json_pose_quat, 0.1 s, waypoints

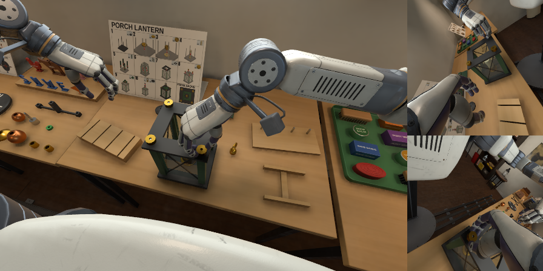R 332 73 985, 0 0 -100, -47 89 0, 17, tips 13 31 123, 24 64 125, 6 62 124, -10 40 63, -21 40 57. L 425 393 1004, 0 0 -100, -25 97 0, 44, tips 15 -17 124, 24 -77 125, 6 -76 125, -10 -40 66, -21 -39 59. Base. Head 14 55. Camera 120 16 1352, 56 14 -82, 24 -97 0
{"right": {"position": [0.332, 0.073, 0.985], "rotation": [0.000, 0.240, -0.971, 0.002], "gripper": 0.017, "thumb": [0.013, 0.031, 0.123], "index": [0.024, 0.064, 0.125], "middle": [0.006, 0.062, 0.124], "ring": [-0.010, 0.040, 0.063], "little": [-0.021, 0.040, 0.057]}, "left": {"position": [0.425, 0.393, 1.004], "rotation": [0.000, 0.125, -0.992, -0.001], "gripper": 0.044, "thumb": [0.015, -0.017, 0.124], "index": [0.024, -0.077, 0.125], "middle": [0.006, -0.076, 0.125], "ring": [-0.010, -0.040, 0.066], "little": [-0.021, -0.039, 0.059]}, "base": [0.000, 0.000, 0.000], "head": [0.240, 0.961]}

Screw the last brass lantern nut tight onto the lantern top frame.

{"right": {"position": [0.331, 0.074, 0.985], "rotation": [-0.004, 0.032, -0.999, 0.002], "gripper": 0.003, "thumb": [0.017, 0.044, 0.120], "index": [0.023, 0.055, 0.123], "middle": [0.006, 0.057, 0.122], "ring": [-0.010, 0.040, 0.060], "little": [-0.020, 0.041, 0.056]}, "left": {"position": [0.425, 0.394, 1.002], "rotation": [0.001, 0.120, -0.993, -0.001], "thumb": [0.015, -0.018, 0.124], "ring": [-0.010, -0.040, 0.065], "little": [-0.021, -0.040, 0.059]}, "base": [0.000, 0.000, 0.001], "head": [0.251, 0.958]}
